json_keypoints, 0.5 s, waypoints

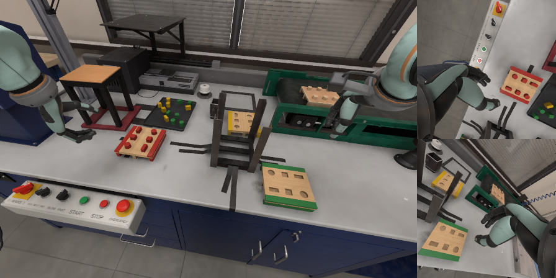R 401 -341 282, 0 0 -100, 78 -62 0, 27, tips 12 19 104, 20 59 105, 5 59 105. L 566 194 232, 60 -51 -62, 47 -40 79, 42, tips 13 -12 104, 20 -67 105, 6 -67 105. Base. Head -12 32. Camera 193 -18 495, 70 -17 -69, -20 -98 4
{"right": {"points": [401.4, -341.6, 402.0, 382.8, -326.6, 282.1, 419.4, -355.6, 281.9], "thumb": [12.4, 19.5, 104.4], "index": [20.2, 58.7, 105.0], "middle": [5.3, 59.0, 105.4]}, "left": {"points": [494.8, 254.9, 306.3, 581.1, 181.2, 256.4, 551.8, 205.9, 207.7], "thumb": [12.7, -12.3, 104.4], "index": [19.9, -66.7, 105.1], "middle": [5.7, -66.9, 105.0]}, "base": [0.0, 0.0, 0.000], "head": [-0.201, 0.551]}

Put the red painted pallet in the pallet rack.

{"right": {"points": [401.9, -341.6, 401.8, 383.0, -326.7, 281.9, 419.7, -355.6, 281.6], "thumb": [12.6, 20.0, 104.4], "index": [20.2, 58.2, 104.9], "middle": [5.3, 58.7, 105.4]}, "left": {"points": [558.2, 236.3, 130.6, 653.1, 173.9, 80.9, 621.1, 195.1, 32.1], "thumb": [12.9, -12.1, 104.4], "index": [19.9, -66.8, 105.1]}}
